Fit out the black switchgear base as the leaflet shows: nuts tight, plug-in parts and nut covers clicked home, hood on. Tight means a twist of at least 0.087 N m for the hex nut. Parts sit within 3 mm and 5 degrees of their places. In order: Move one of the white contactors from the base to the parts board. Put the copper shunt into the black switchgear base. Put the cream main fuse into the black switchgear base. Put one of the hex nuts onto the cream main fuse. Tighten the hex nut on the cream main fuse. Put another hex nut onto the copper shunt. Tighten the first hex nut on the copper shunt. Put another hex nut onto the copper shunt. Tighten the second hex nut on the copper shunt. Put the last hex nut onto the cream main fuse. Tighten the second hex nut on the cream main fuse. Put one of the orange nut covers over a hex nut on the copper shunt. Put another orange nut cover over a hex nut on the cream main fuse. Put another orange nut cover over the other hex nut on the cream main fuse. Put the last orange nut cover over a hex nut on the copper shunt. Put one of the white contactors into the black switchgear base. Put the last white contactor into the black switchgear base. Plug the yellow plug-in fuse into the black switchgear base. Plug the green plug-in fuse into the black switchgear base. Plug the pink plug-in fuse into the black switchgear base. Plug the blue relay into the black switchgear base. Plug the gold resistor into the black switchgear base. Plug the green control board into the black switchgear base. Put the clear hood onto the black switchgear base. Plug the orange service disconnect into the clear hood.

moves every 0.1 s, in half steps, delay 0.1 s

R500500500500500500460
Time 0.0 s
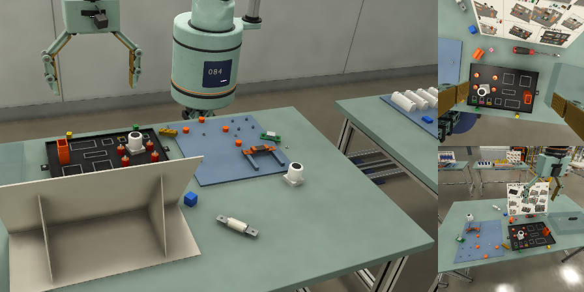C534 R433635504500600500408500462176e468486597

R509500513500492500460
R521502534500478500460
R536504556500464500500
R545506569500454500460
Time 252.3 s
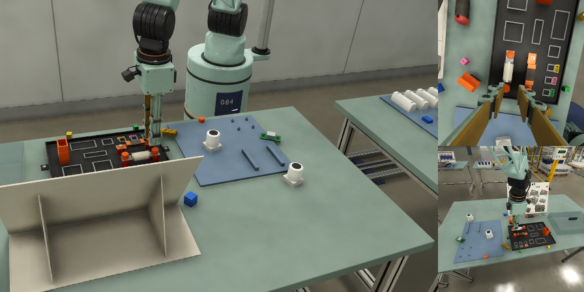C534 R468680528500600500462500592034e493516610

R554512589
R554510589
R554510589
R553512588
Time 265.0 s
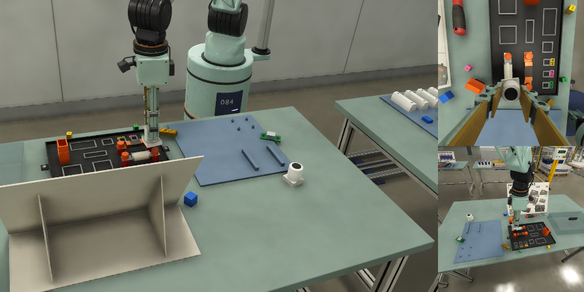C534 R466673525502600501476499597041e493515612

R397488452498510504500
R397492452498510504500
R402502453498510504500
R424534463498508504500
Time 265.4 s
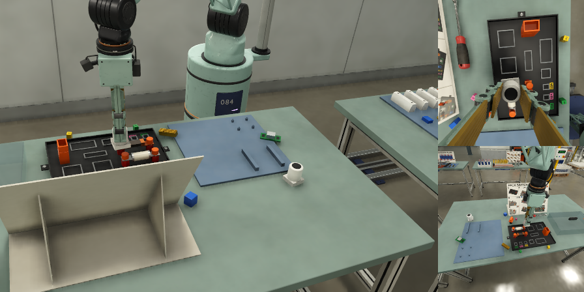C534 R443670514502600501484499599041e482522606

R449566474498506504500
R477572487
R492550496
R502522499
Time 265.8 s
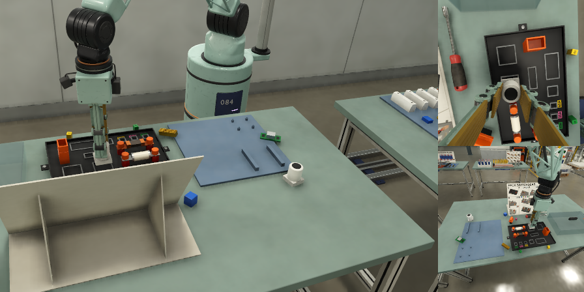C534 R433681509502600502487499599041e474532598

R503508501
hold
hold
R503508501500498500500
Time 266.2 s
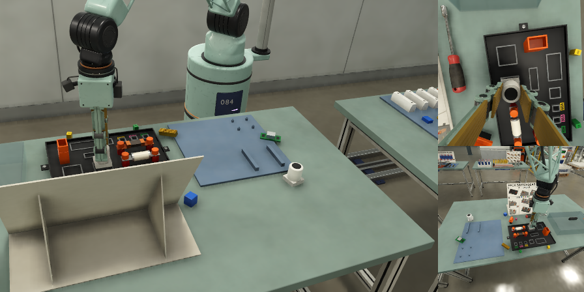C534 R433684509500600500487500599041e474533598

R503516501500496500500
R502520499
R500516500
R500516500
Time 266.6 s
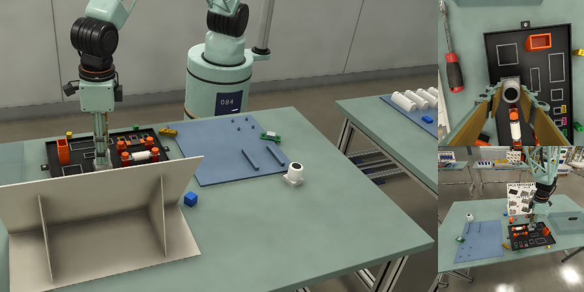C534 R434687509500600501485499599041e473534597

R500516500
R500512500
hold
hold
R500504500
R500498500
R500496500
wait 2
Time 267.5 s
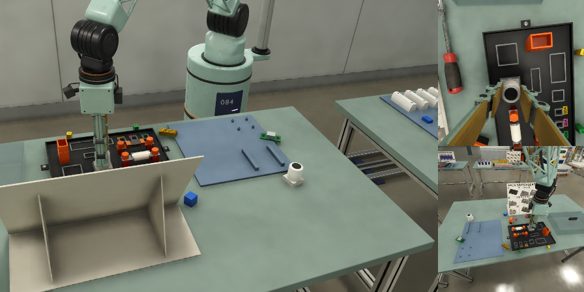C534 R433688509500600500485500599041e473534596

R500500500500500500515
R500502500500500500509
hold
hold
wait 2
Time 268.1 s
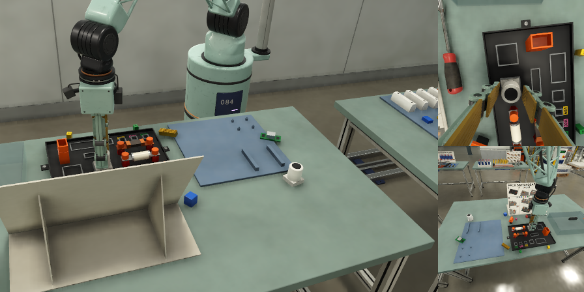C534 R433688509500600500485500599056e473535596

hold
hold
hold
R502468499500500500510
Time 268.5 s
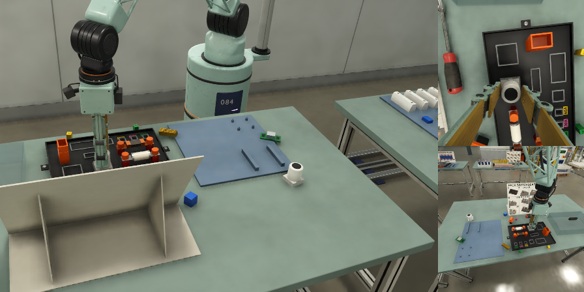C534 R433688509500600500485500599050e473535596

R509436499
R537420501
R567438503
R594468503503502501500
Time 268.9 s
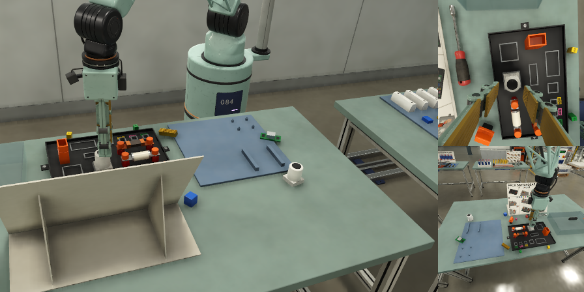C534 R438677509500600500486500599060e476529600

R607490504
R613506503502502499500
R614504504
R614502504
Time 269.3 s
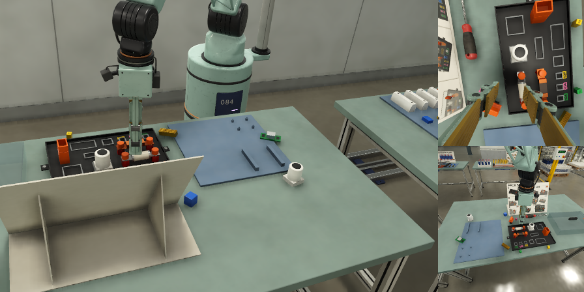C534 R460674510499600500487500599060e489523602

R613504503
R613506503501502497500
R613504505
R614504504
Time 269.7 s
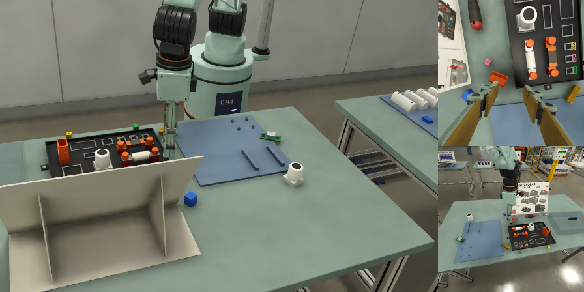C534 R483675511499600500488500599060e501520603

R613504503
R613506503501502497500
R612504504
R613504505
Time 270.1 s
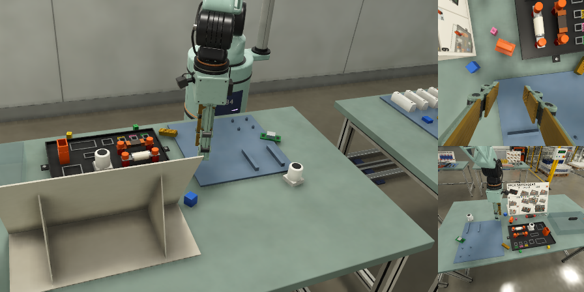C534 R507676512498600500489500599060e514518603

R614504504501502494500
R613504503
R613504503
R613504503
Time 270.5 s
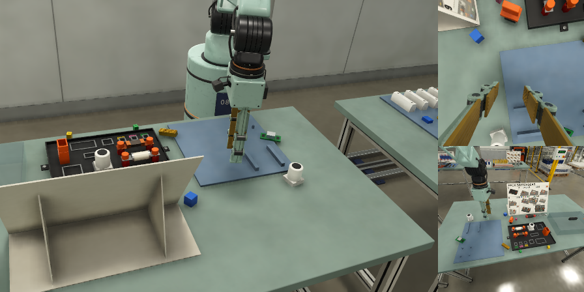C534 R530677512499600500490500599060e525518604

R613504503499502498500
R613504503
R613504503
R610506502
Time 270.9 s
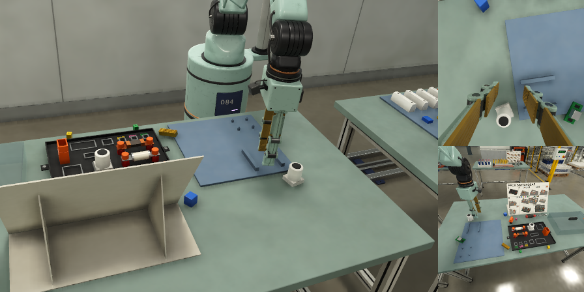C534 R553677513498600500491500600060e538518604

R604506504499502496500
R582504502
R554500502
R524500500
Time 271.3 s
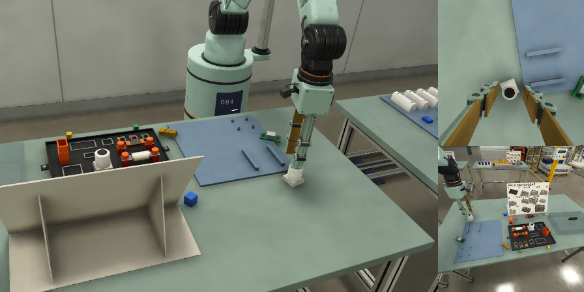C534 R573678514498600500492500600060e549520603

hold
hold
hold
hold
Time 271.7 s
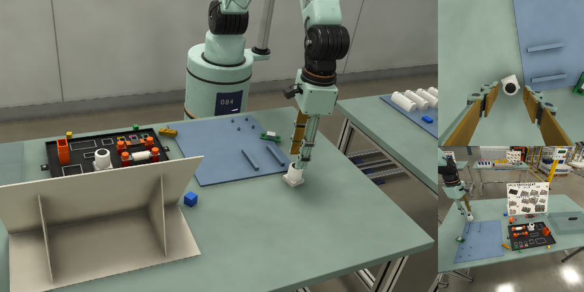C534 R574678514500600500492500600060e550521603

hold
R502516499
R502534499
R502546499
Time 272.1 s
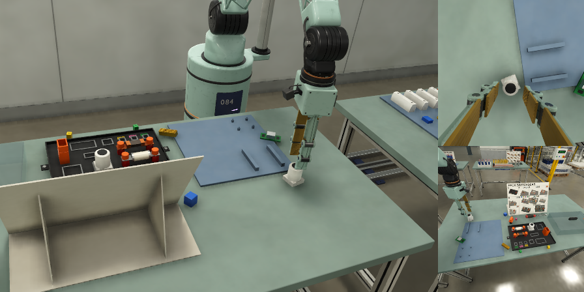C534 R574680514500600500492500600060e550521603

R500542500
R500534500
R500528500
R501516502
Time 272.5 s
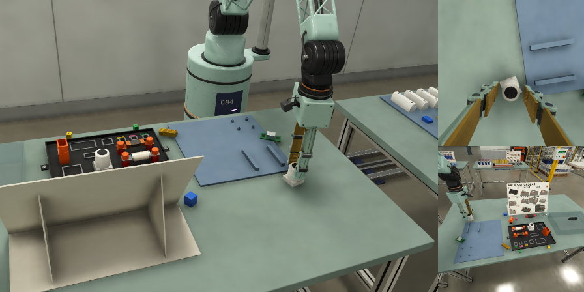C534 R574688514500600500492500600060e551525599

hold
R500500500
R500500500500498500460
R500502500500498500460
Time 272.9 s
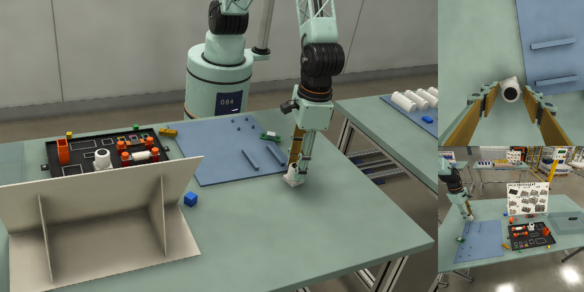C534 R575690514500600500492500600060e552526598

R500500500500500500460
R500500500500500500460
R498500501500500500460
hold
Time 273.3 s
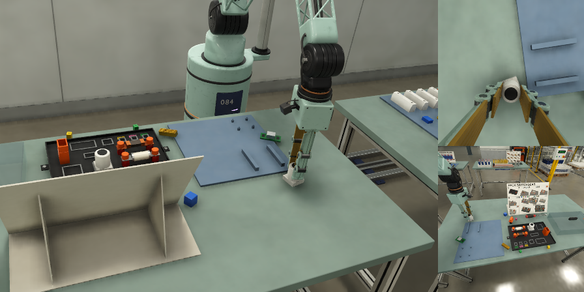C534 R575690514500600500491500600040e552526598

hold
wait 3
R499466498
R492432498
R462416497500502500500
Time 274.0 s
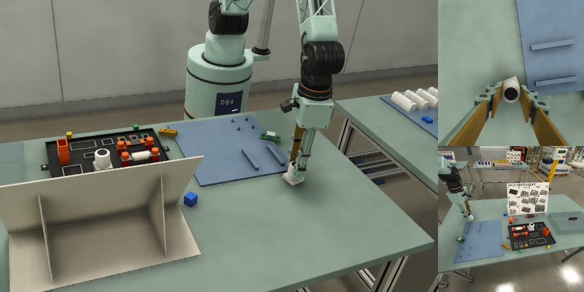C534 R574686514500600500491500600040e551525599

R428432494502504499500
R399460491
R387478490502504499500
R381494489501506502500
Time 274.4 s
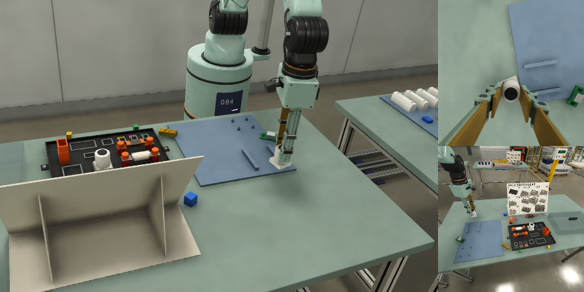C534 R562674513501600500493500600040e543518605

R381496492
R382494491501504504500
R382494491501504504500
R382494491498506504500
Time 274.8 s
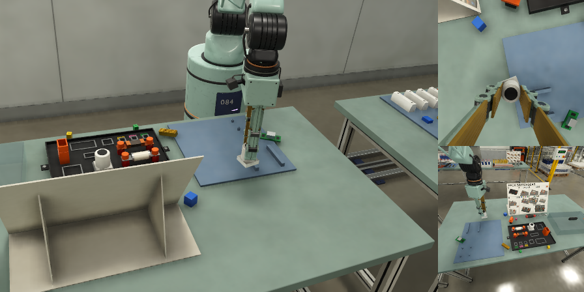C534 R535673511502600501497499600040e530517604

R381494489
R382494491499504503500
R381494489501504504500
R381496492501506504500
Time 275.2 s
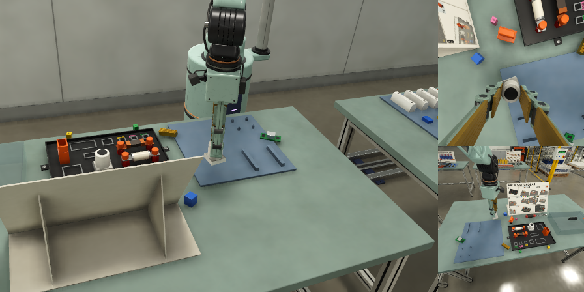C534 R510672509502600500500500600040e517518604

R382496491
R382496491499504503500
R382496491499504503500
R381494492499506503500
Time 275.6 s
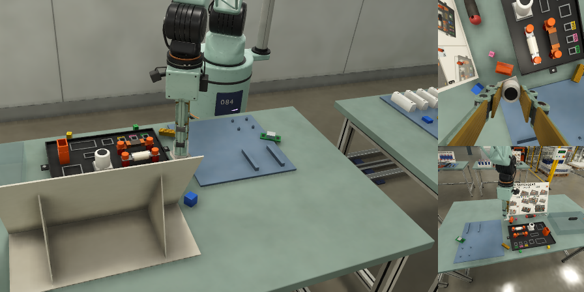C534 R486672507502600501503499600040e505520602

R382494491
R381496489498504504500
R381496489498506504500
R381494492
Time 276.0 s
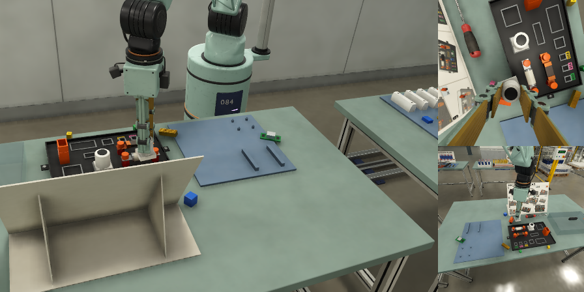C534 R465671505502600500505500600040e492524601

R382494491501504504500
R382496491499504503500
R384496490499506503500
R381498492
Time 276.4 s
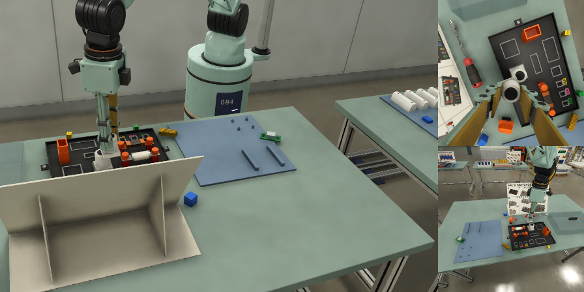C534 R437669503502600501509499600040e479529599

R387508490498504504500
R408538493498504504500
R437568492
R469574497
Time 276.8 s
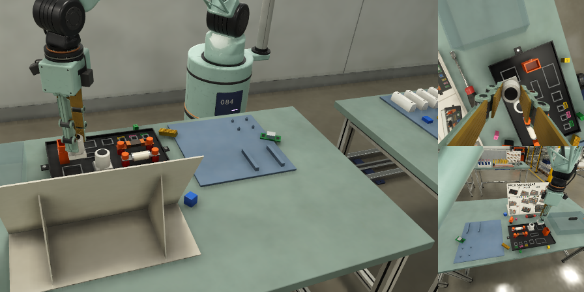C534 R416674502502600500512499599040e466538596

R492554498
R502526499
R504508499499500503500
hold
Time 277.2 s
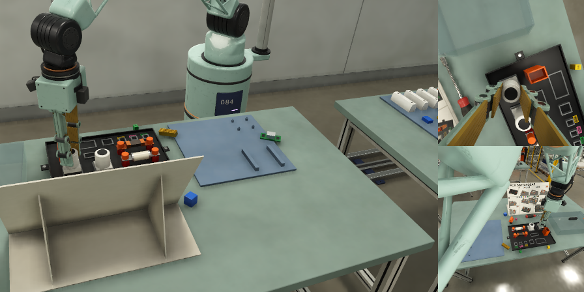C534 R413684501500600500512500599040e462543593

hold
R502504499
R503510501
R503516501
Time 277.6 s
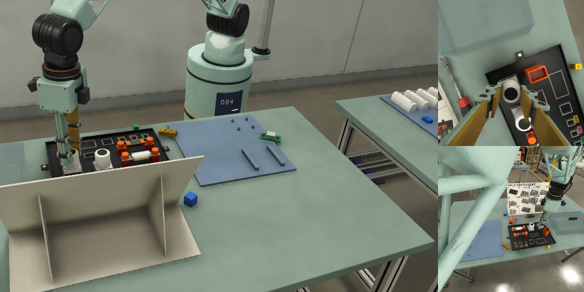C534 R414684501500600500512500599040e463543593

R502518499
R500520500
R500520500
R500512500
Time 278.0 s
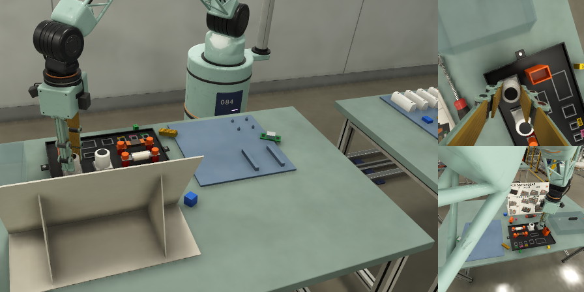C534 R414688501500600500512500599041e462545592

hold
hold
R500504500
R500498500
R500496500
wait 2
R500500500500500500515
R500500500500500500510
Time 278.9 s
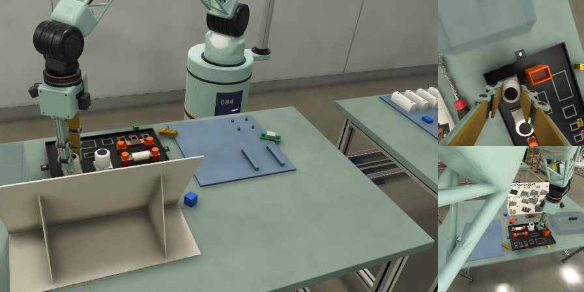C534 R414688501500600500512500599040e462545592

hold
hold
R500502500
hold
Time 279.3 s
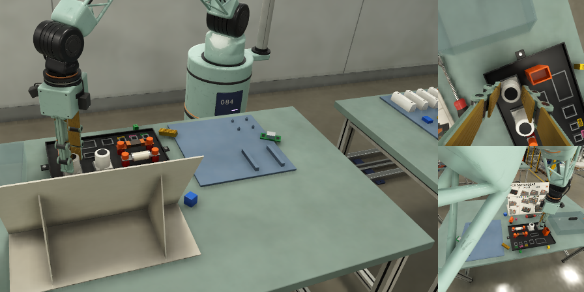C534 R414688501500600500512500599051e462545592

hold
hold
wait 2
R500466500
R499432503500502500500
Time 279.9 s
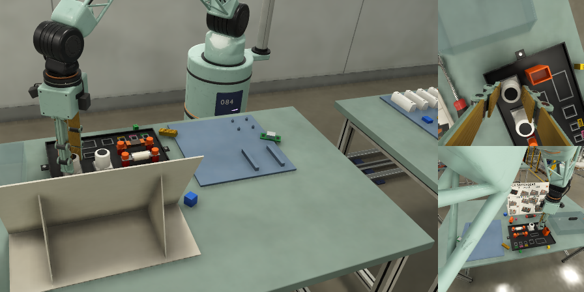C534 R414688501500600500512500599051e462545592

R497414517500510500500
R491430533502522499477
R483460550502540499500
R478484561502556499500
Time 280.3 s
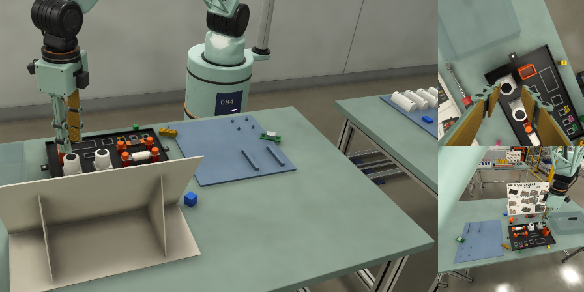C534 R413673506500600499523501597050e464537598

R477506569502564499500
R478510573502564499500
R477512576502562499500
R476514575502562499500
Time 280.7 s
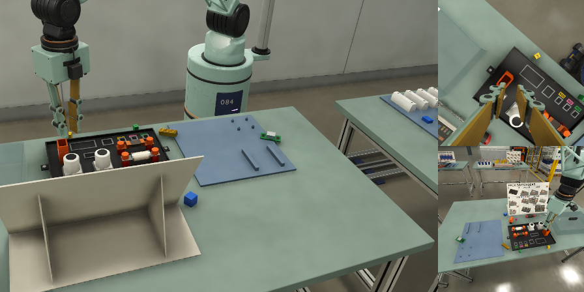C534 R408674520500600499563501578028e462531606

R478512573502562499500
R478512573503564501500
R478512573503562501500
R476516572503560501500
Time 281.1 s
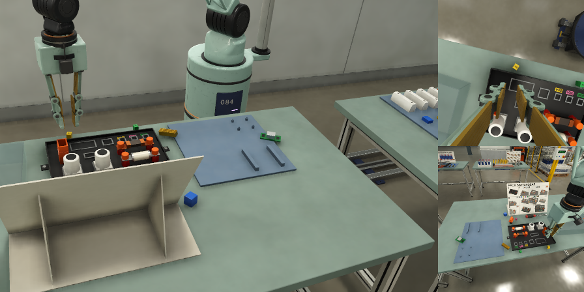C534 R404676535500600499591500542028e460525614

R478528563503554501500
R484540552503546501500
R491548533503528501500
R496544515
